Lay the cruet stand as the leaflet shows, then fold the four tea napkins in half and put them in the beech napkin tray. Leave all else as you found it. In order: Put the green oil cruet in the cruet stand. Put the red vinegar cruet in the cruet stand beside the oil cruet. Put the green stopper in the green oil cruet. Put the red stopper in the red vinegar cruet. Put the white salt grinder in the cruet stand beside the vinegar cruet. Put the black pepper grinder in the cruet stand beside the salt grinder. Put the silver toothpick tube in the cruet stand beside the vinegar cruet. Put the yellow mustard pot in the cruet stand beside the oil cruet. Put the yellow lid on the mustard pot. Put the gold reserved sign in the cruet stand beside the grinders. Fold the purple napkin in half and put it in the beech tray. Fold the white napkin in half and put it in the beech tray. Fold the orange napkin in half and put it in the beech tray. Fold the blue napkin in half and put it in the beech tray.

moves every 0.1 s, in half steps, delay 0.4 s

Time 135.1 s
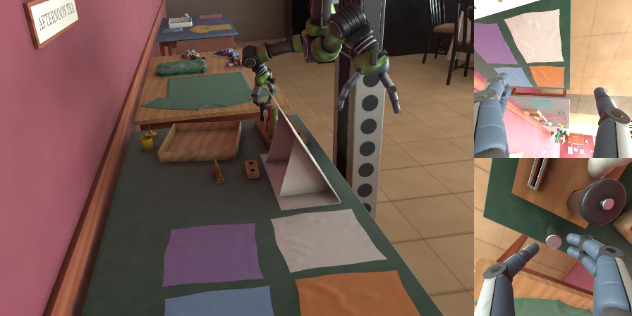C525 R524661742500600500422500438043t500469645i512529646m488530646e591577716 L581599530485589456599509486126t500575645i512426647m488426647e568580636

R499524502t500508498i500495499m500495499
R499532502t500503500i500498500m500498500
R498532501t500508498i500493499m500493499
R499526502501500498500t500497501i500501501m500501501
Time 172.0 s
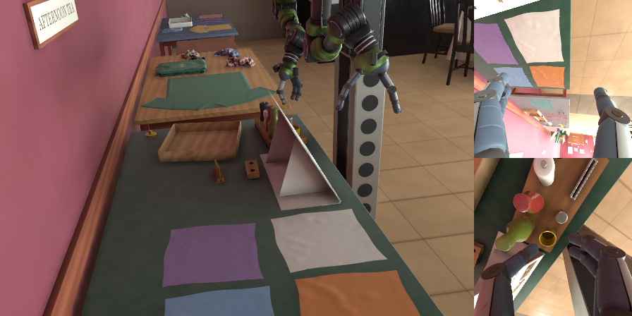C525 R546638688501600500578499563044t500469645i512530647m488530647e554562782 L581599530485589456599509486126t500575645i512426647m488426647e568580636

R455492539502548501500t500499501i500501501m500501501
R453492538502548501500i500501501m500500501
R451494538502546501500
R447494537500546500500
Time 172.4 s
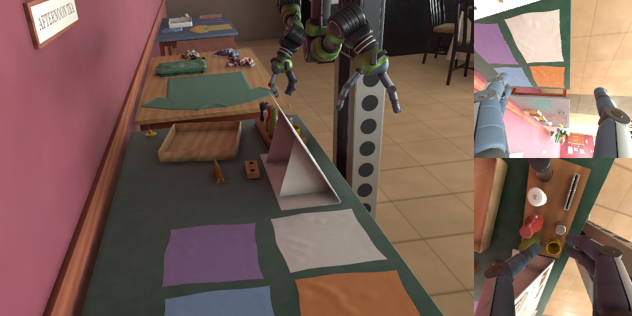C525 R539636695500600499591500541036t500473645i512526646m488527646e565558786 L581599530485589456599509486126t500575645i512426647m488426647e568580636

R440494532500544500500
R424494525499540502500
R406494516501538502500
R388494511501534502500
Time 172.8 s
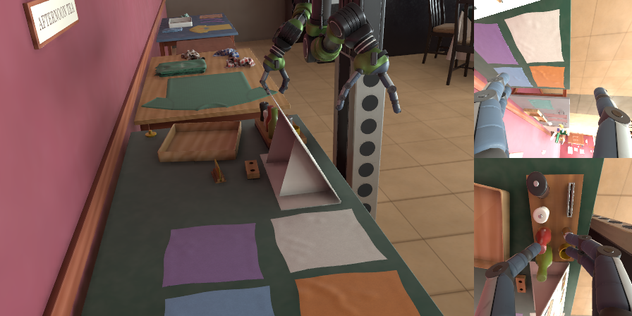C525 R532634701501600500599499516038t500472646i512528647m488527647e585559779 L581598530485589456599509486126t500575645i512426647m488426647e568580636

R379494508502532501500
R373494506500530500500
R371494508500528500500
R372494510500524500500
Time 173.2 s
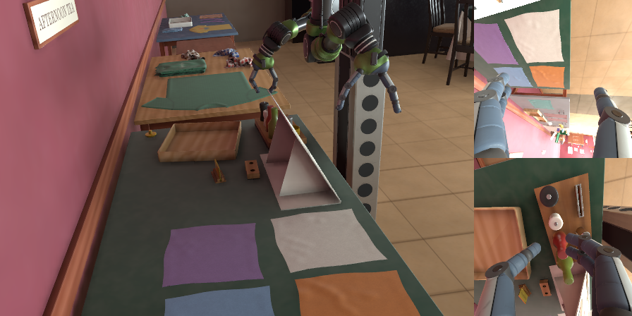C525 R521634704500600499600500496038t500472646i512528647m488527647e599562765 L581598530485589456599510486126t500575645i512426647m488426647e568580636

R373494515502520501500
R374496517502516501500
R375496520502512501500
R375496521500510500500
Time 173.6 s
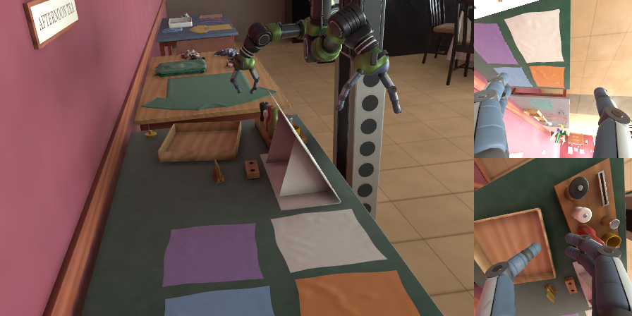C525 R498633705501600499598499478038t500472646i512528647m488527647e593575739 L581599529485589456599509486126t500575645i512426647m488426647e568580636

R375496521500510500500
R375496521500510500500
R375496521501510498500
R377496522501510498500
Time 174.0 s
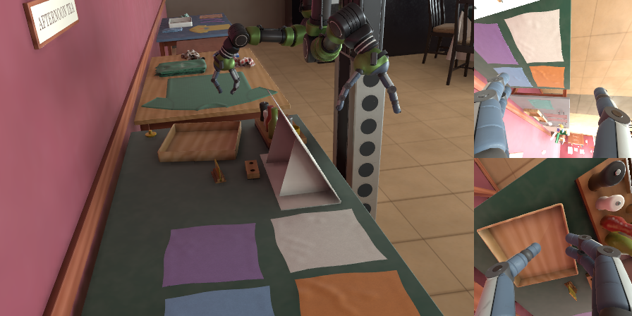C525 R478633708501600500596499471038t500472646i512528647m488527647e577581728 L581599530485589456599509486126t500575645i512426647m488426647e568580636

R375496521500510500500
R377496522502510501500
R377496520502510501500
R377496520502512501500
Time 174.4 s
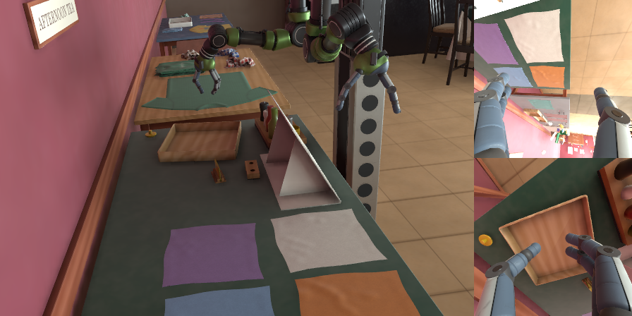C525 R458632711502600499594498465038t500472646i512528647m488527647e557583722 L580599530485589456599509486126t500575645i512426647m488426647e568580636

R377496520500512500500
R377496522500510500500
R377494522500510500500
R377494522500510500500
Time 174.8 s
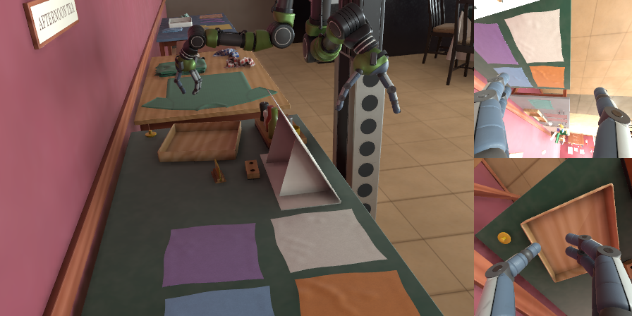C525 R438632714503600500592497460038t500472646i512528647m488527647e538581720 L580599530485589456599509486126t500575645i512426647m488426647e568580636

R377494522500510500500
R377494520500510500500
R379494521500510500500
R395494517500508500500
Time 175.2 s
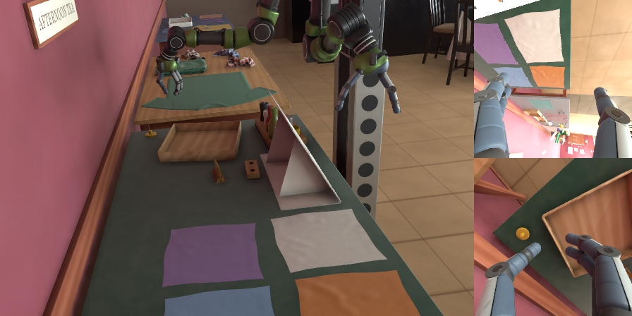C525 R418632718504600500589496455038t500472646i512528647m488527647e517574718 L580599530485589456599509486126t500575645i512426647m488426647e568580636

R419496514502506501500
R452496509501504502500
hold
R495496503499502502500
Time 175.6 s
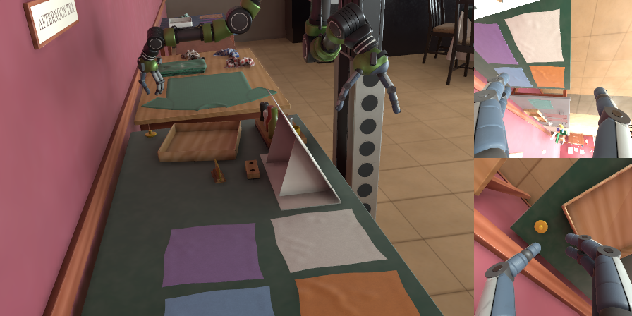C525 R398632721505600499586495450038t500472646i512528647m488527647e496559718 L580599530485589456599509486126t500575645i512426647m488426647e568580636

hold
hold
hold
hold
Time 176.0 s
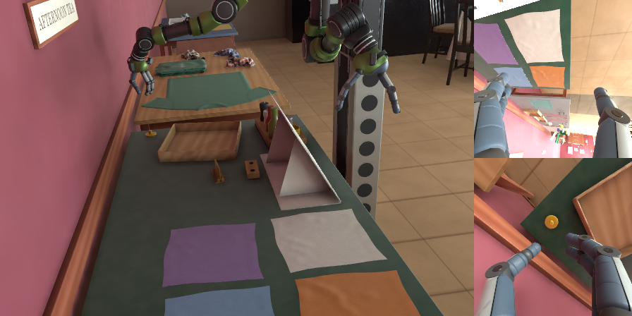C525 R392631722505600500585496448038t500472646i512528647m488527647e488552718 L580599530486589456599509486126t500575645i512426647m488426647e567580636

R502502499 L502502501
R504510499e498510499 L502512501e502512501
R504522499e498524499 L504524501e502526501
R504538501e498540499 L504540501e502542501
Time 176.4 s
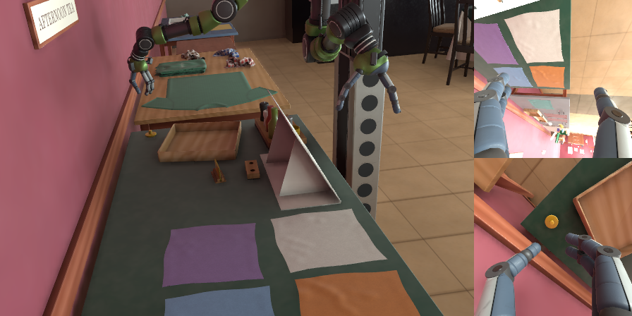C525 R392631722505600499585496448038t500472646i512528647m488527647e487551718 L580599530486589456599509486126t500575645i512426647m488426647e568580636

R502552501e496546501 L502554501e501550502
R502564501e492546500 L502564501e503554505
R502566501e492546500 L502568501e503556505
R502562501e494550500 L502564501e501556502
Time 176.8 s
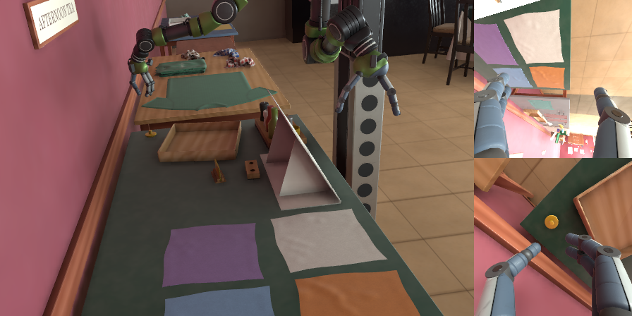C525 R392634722505600499585496448038t500472646i512528647m488527647e488553718 L581601530486589456599509486126t500575645i512426647m488426647e567581636

R504558501e496554499 L502560501e502558501
R504554501e498554499 L502556501e502558501
R504552501e498554499 L502554501e502556499
R502552501e498552499 L502554499e502556499
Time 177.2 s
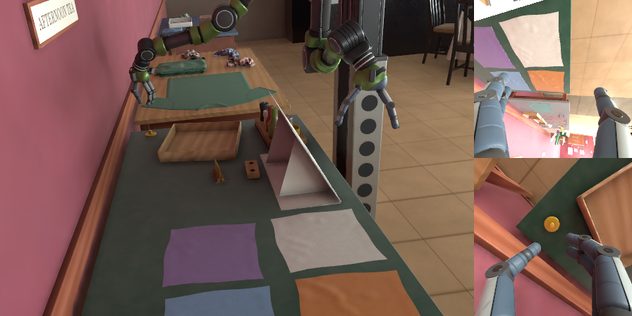C525 R392644722505600499585496448038t500472646i512528647m488527647e487560718 L580611530486589456599509486126t500575645i512426647m488426647e567589637

R502552501e498552499 L502554499e502556499
R502554501e498552499 L502554499e502556499
R502554501e496552499 L502556501e502556501
R502554501e498554499 L502556501e502556501
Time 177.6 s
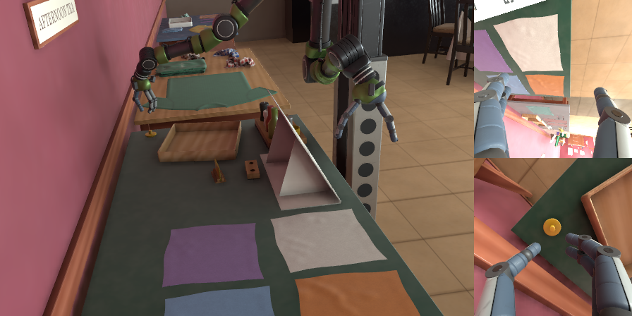C525 R392653722505600499585496448038t500472646i512528647m488527647e487569718 L580620530486589456599509486126t500575645i512426647m488426647e567598637

R502554501e498554499 L502556501e502558501
R504554501e498556499 L502556501e502558501
R504550499e500558500 L504550501e502558499
R504540499e504560499 L504540501e502556494
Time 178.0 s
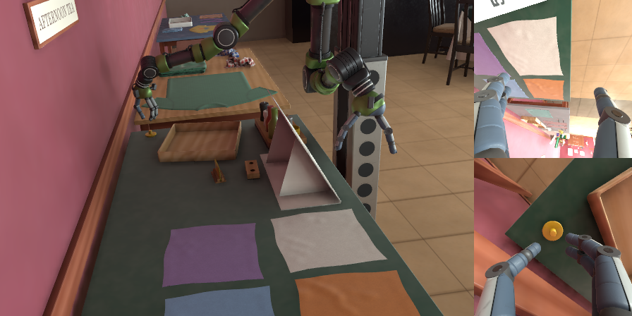C525 R392662722504600499585496448038t500472646i512528647m488527647e487578718 L580629529486589456599509486126t500575645i512426647m488426647e568607637

R502524501e502542499 L502526501e502542494
hold
R502502501 L502504501
hold
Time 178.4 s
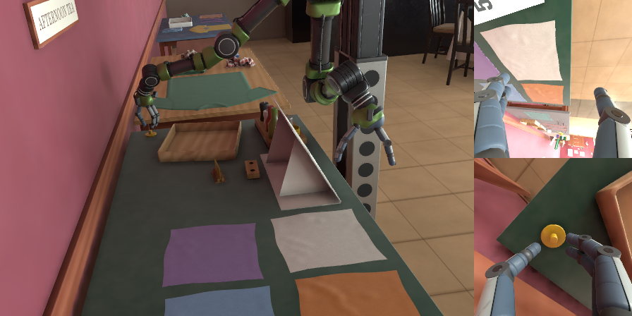C525 R392671722504600499585496448038t500472646i512528647m488527647e487590718 L580638530486589456599509486126t500575645i512426647m488426647e567619637

hold
R502510499t500501499i500498499m500498499
R502520499t500505499i500495499m500495499
R502524499t500503500i500497500m500497500
R504524499t500505499i500496499m500496499
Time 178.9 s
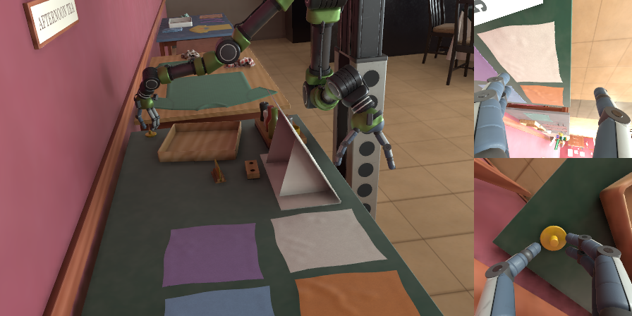C525 R392673722504600499585496448038t500472646i512528647m488527647e488593718 L580640530486589456599509486126t500575645i512426647m488426647e568622636

Rt500499500i500499500m500500501
Rt500499500m500501500
hold
hold
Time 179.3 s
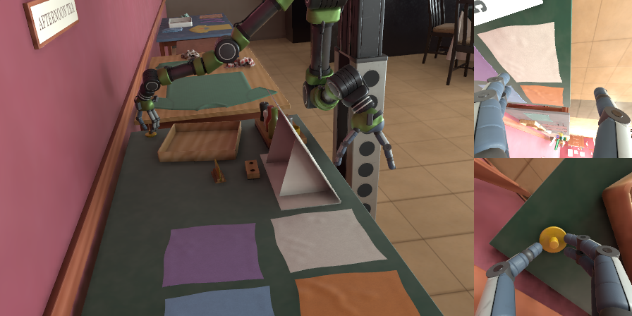C525 R392676722505600499585496448031t500475645i512524647m488523646e486591718 L580640530486589456599509486126t500575645i512426647m488426647e568621636

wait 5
Rt500504500i500496500m500495500
hold
Ri500495500
Rt500504500i500495500m500495500
Ri500496500m500495500
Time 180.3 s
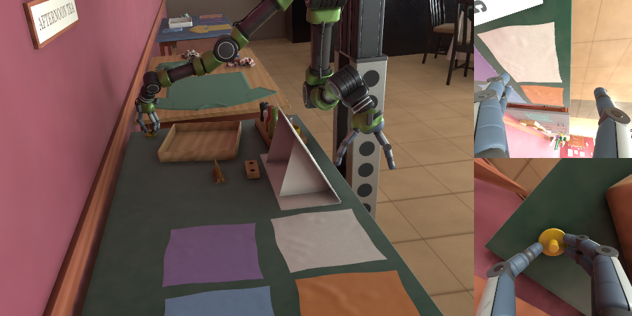C525 R392677722504600499585496448032t500475645i512523646m488524646e486591718 L580640530486589456599509486126t500575645i512426647m488426647e568621636

Rt500504500i500495500m500495500
Rt500504500i500495500m500495500
Ri500495500m500495500
Rt500504500i500495500m500495500
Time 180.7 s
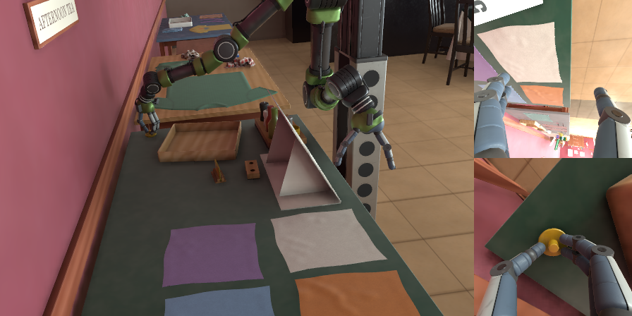C525 R392677722504600499585496448021t500480645i512518646m488518647e486591718 L580640530486589456599509486126t500575645i512426647m488426647e568621636

Rt500504500i500495500m500495500
Ri500495500m500495500
Rt500498500i500498500m500499500
Rt500504498i500497498m500496498
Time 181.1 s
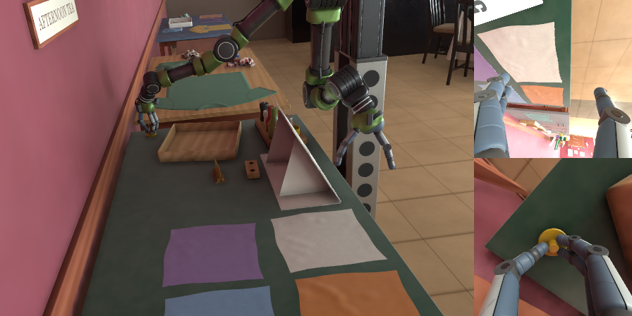C525 R392677722504600499585496448010t500485645i512512646m488512647e486591718 L580640530486589456599509486126t500575645i512426647m488426647e568621636

Rt500509496i500494497m500493497
Rt500514495i500492496m500491496
hold
Ri500492497m500491496
Rt500510496m500490496
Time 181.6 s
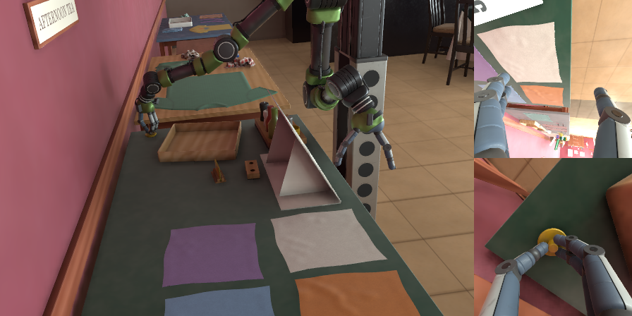C525 R392677722504600499585496448007t500485645i512509646m488509647e486591718 L581640530486589456599509486126t500575645i512426647m488426647e568621636

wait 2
R504494501 L502496501
R504486501e498486499 L502488501e502488501
R504472501e498472499 L502474501e502474501
R502456501e496452499 L502458499e502458501
R502442501e500448500 L502446499e502448499
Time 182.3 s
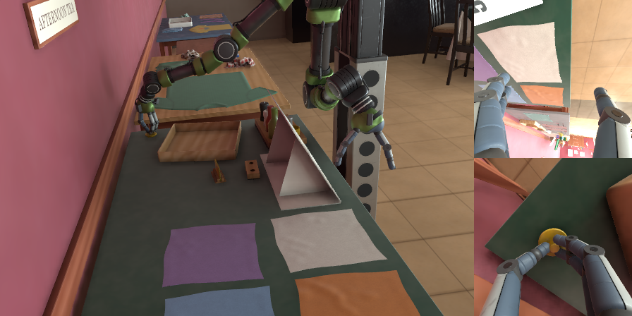C525 R392677722504600499585496448004t500488645i512509646m488509647e486591718 L580640530486589456599509486126t500575645i512426647m488426647e568621636

R502428499e504450499 L502432501e502446494
R504430499e504448499 L502432501e501444496
R504434499e500444500 L502436501e502442499
R504440501e496438499 L502442501e502442501
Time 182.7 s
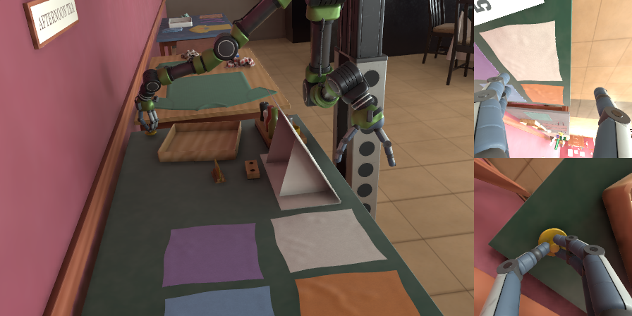C525 R392673722505600499585496448004t500488645i512509646m488509647e486586718 L580636530486589456599509486126t500575645i512426647m488426647e568616636

R502442501e496438501 L502444501e502442501
R502440501e496440499 L502444501e502444501
R504440501e498442499 L504442501e502444501
R504440501e498440499 L504442501e502444501
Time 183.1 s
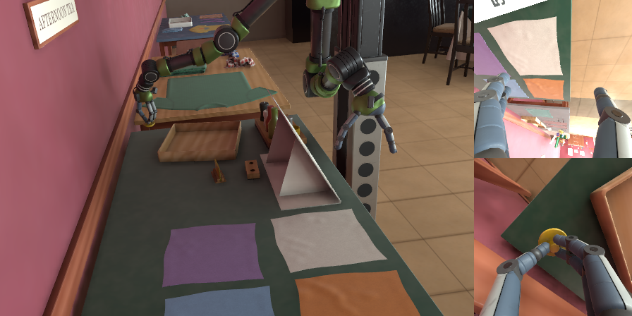C525 R392662721504600499585496448004t500488645i512509646m488509647e487578718 L580625530486589456599509486126t500575645i512426647m488426647e568607635

R504442501e496438499 L504444501e502442501
R502442501e496438499 L502444501e502442501
R502442501e496438499 L502444501e502444501
R502442501e496440499 L502444501e502444501
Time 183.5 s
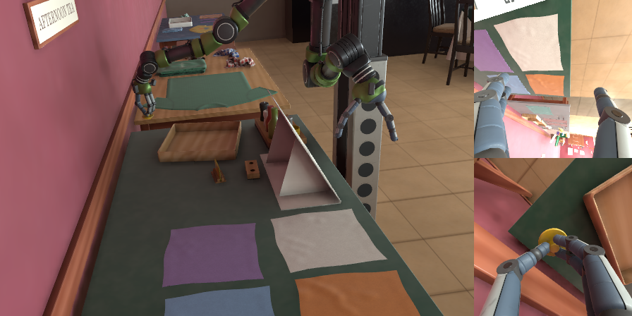C525 R392653722504600499585496448004t500488645i512509646m488509647e487569718 L580616530486589456599509486126t500575645i512426647m488426647e568598635

R504442501e496440499 L502444499e502444501
R504446501e494436500 L502450499e501442502
R504458501e490434499 L502460499e502444507
R504472501e490450499 L502474501e502460507
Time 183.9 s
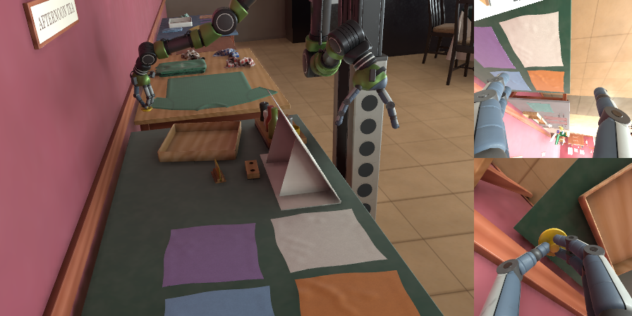C525 R392644722504600499585496448004t500488645i512509646m488509647e487560718 L580607530486589456599509486126t500575645i512426647m488426647e568589635

Re492470500
hold
hold
hold
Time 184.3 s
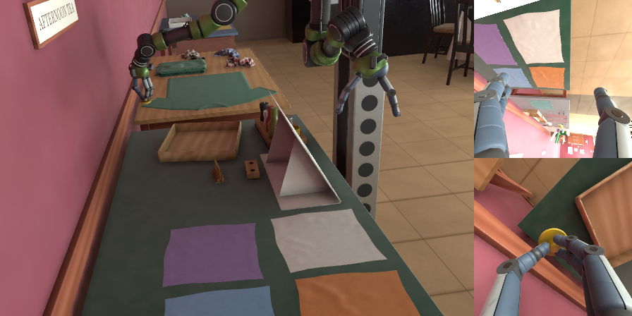C525 R392637722504600499585496448004t500488645i512509646m488509647e487553718 L580600529486589456599509486126t500575645i512426647m488426647e568583636

R520496496500498500500
R542496493500496500500
R577496487499494502500
R600494486499492502500
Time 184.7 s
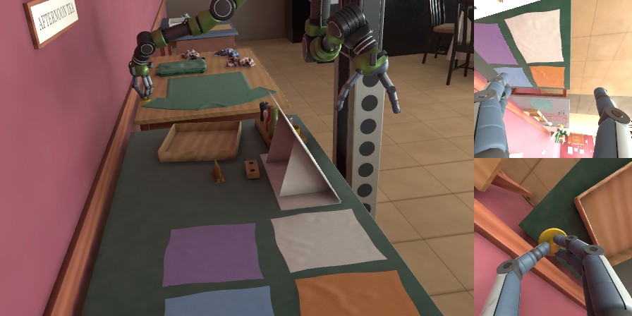C525 R392636722505600499585496448004t500488645i512509646m488509647e486549718 L580599530486589456599509486126t500575645i512426647m488426647e568580636

R618494483499490502500
R625494480500490500500 L504500501
R627494481500490500500
R625494480500490500500 L502500501
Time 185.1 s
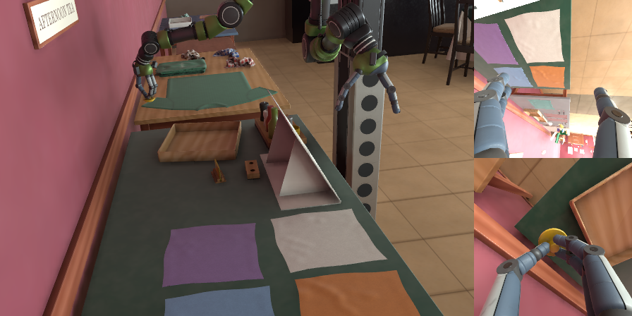C525 R398636720504600499586496450004t500488645i512509646m488509647e493557718 L580599530486589456599509486126t500575645i512426647m488426647e568580636

R625496480500490500500
R625496480500490500500
R624496482500490500500
R624494482500490500500
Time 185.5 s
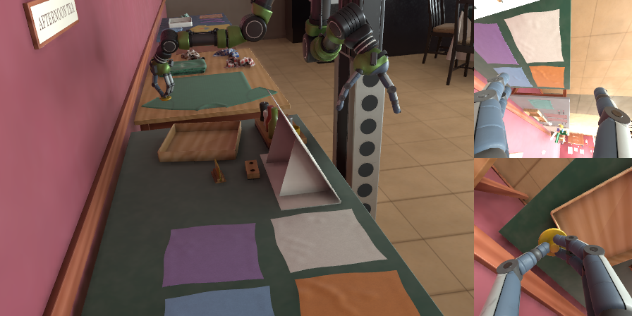C525 R418635717503600500589497455004t500488645i512509646m488509647e515572718 L581599530486589456599509486126t500575645i512426647m488426647e568580636

R622494482499490502500
R622494482500490500500
R623496480500490500500
R623496480500490500500
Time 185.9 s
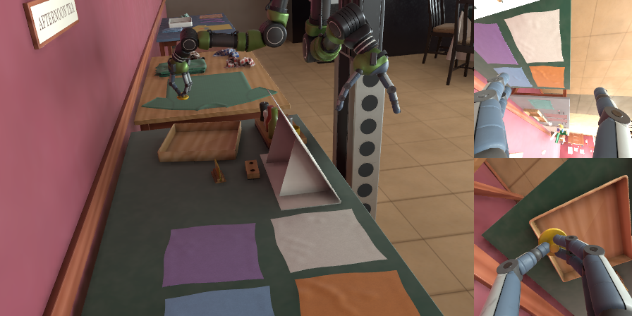C525 R437634714502600500591498460004t500488644i512509646m488509647e535580719 L580599530486589456599509486126t500575645i512426647m488426647e568580636

R623496480500490500500
R624496482499490502500
R624494482499490502500
R624496482499490502500
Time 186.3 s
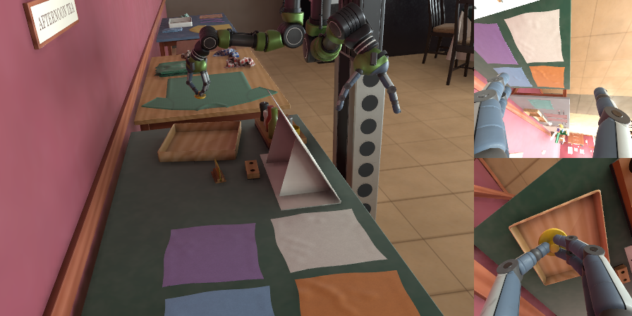C525 R456633711501600500594499465004t500488644i512509646m488509647e554583722 L580599530486589456599509486126t500575645i512426647m488426647e568580636

R622496482500490500500
R622496484500488500500
R623498486498486499500
R622500490498482499500
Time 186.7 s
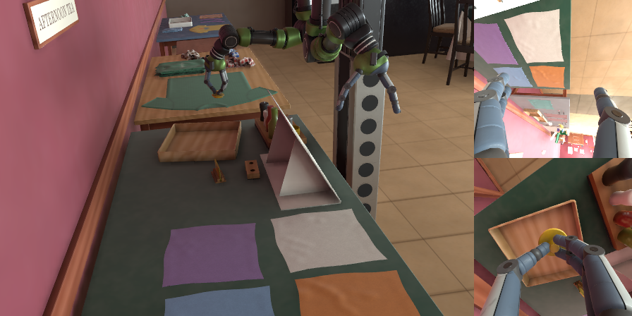C525 R478633708500600500596500471004t500488644i512509646m488509647e577581729 L581599530486589456599509486126t500575645i512426647m488426647e568580636

R623502493498476499500
R622502496500474500500i500491496m500489495
R622504496500472500500
R620504496501470498500m500491496
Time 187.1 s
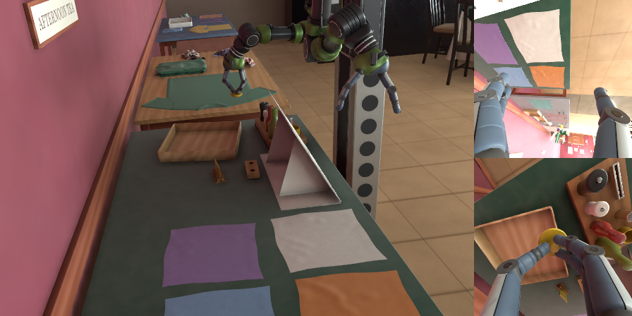C525 R495632706499600501597501476004t500488645i512509646m488509647e589577736 L581599530486589456599509486126t500575645i512426647m488426647e568580636

R611504493499468498500
R596504487499464498500
R577506479498462499500
R563506471500458500500
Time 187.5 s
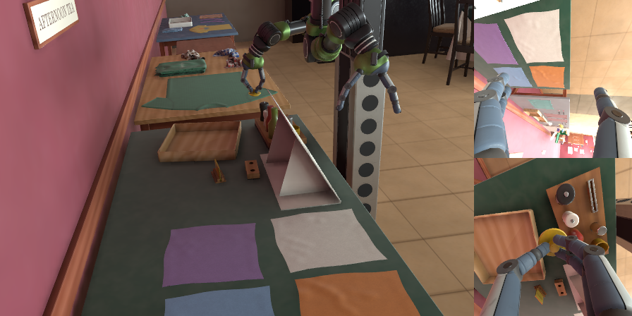C525 R517633704499600501600501492004t500488645i512509646m488509646e599565758 L581599530485589456599509486126t500575645i512426647m488426647e568580636

R554506466501456498500
R549506462501454498500
R549506462501454498500
R549506460500454500500
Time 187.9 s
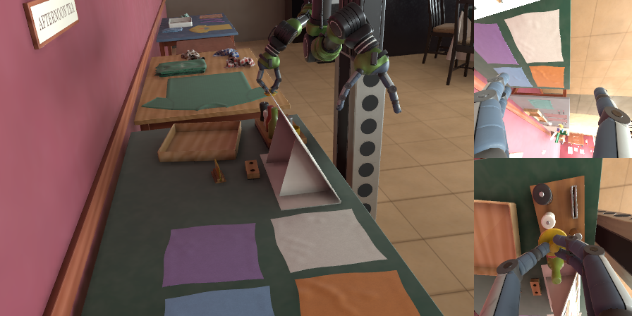C525 R531634702499600500599501513004t500488645i512509646m488509646e585558779 L581598530485589456599509486126t500575645i512426647m488426647e568580636

R547508460500454500500
R545510459501454498500
R541514454501454498500
R535520446503454497500
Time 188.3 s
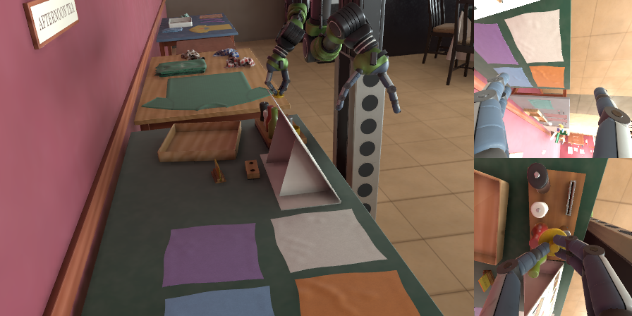C525 R538635696499600501593500537004t500488645i512509646m488509646e566558785 L581599530485589456599509486126t500575645i512426647m488426647e568580636

R529530438505454497500
R525536430506456495500
R520544431506458495500
R517554436506462495500
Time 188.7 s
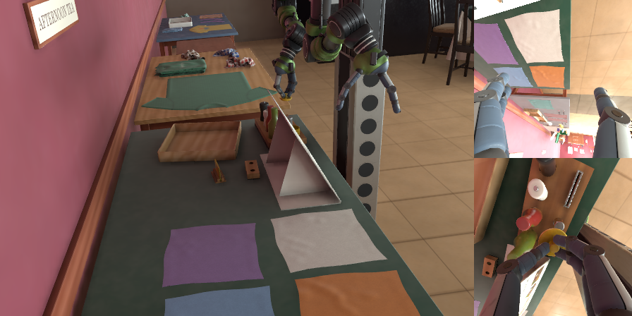C525 R544637690500600501582500557004t500488645i512509646m488509646e555560784 L581598530486589456599509486126t500575645i512426647m488426647e568580636

R512570453503472497500
R507586469502482499500
R505586485
R502574494500496500500
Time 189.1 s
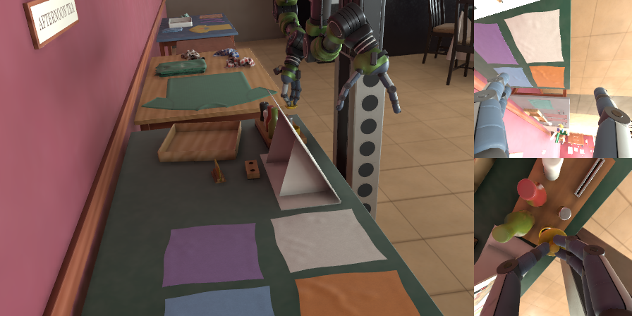C525 R548644679501600505564496577004t500488645i512509646m488509646e556568773 L581599530485589456599509486126t500575645i512426647m488426647e568580636

R502546499
R502524501
hold
hold
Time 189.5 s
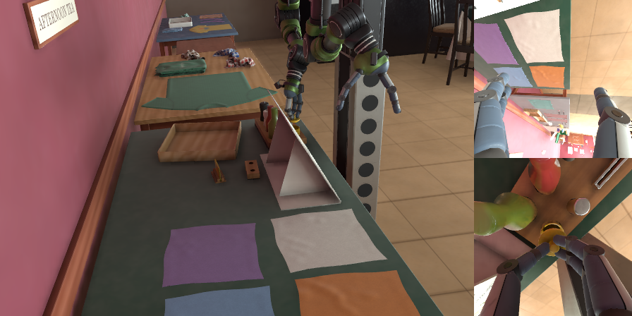C525 R549657674501600506558494582004t500488645i512509646m488509646e556572767 L581599530485589456599509486126t500575645i512426647m488426647e568580636

hold
hold
hold
hold
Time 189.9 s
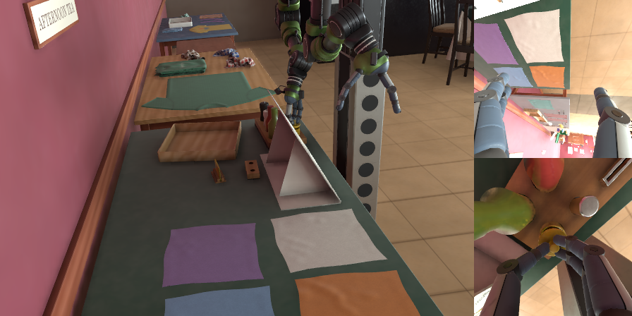C525 R549660675501600506558494582004t500488645i512509646m488509646e556572766 L581599530485589456599509486126t500575645i512426647m488426647e568580636

R498500499
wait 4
R501502502
R501504502
R501506502
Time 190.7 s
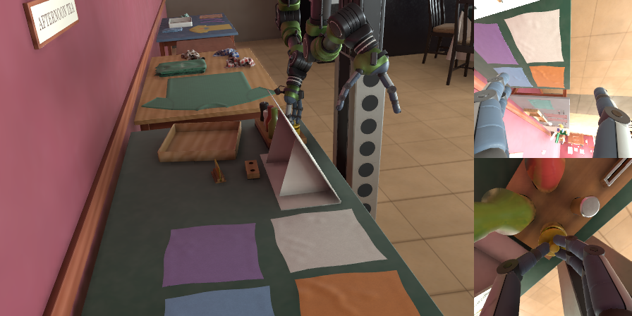C525 R549660674501600506557494582004t500488645i512509646m488509646e557572766 L581599530485589456599509486126t500575645i512426647m488426647e568580636

R499508502
R500510500
R500510500
R500508500
R500506500
hold
